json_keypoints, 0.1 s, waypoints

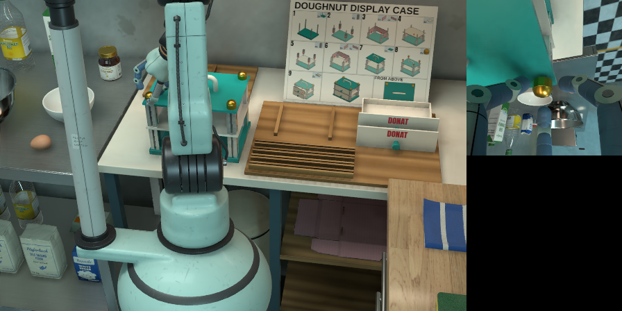R 335 196 195, 16 47 -87, -71 67 23, 40, tips 0 -28 147, 24 14 147, -25 14 146. Base. Camera -1022 -283 1088, 77 15 -61, 17 -99 -3
{"arm": {"points": [316.4, 139.7, 299.4, 356.7, 176.0, 188.2, 313.9, 216.2, 202.2], "thumb": [0.0, -27.9, 146.8], "index": [24.2, 13.9, 146.8], "middle": [-24.9, 14.3, 146.5]}, "base": [0.0, 0.0, 0.000]}

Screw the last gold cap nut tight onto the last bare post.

{"arm": {"points": [322.9, 159.5, 307.0, 358.6, 178.6, 189.9, 312.5, 218.6, 198.6], "thumb": [0.0, -28.0, 146.8], "index": [25.2, 14.9, 146.8], "middle": [-25.0, 14.5, 146.4]}, "base": [-0.2, 0.0, 0.000]}
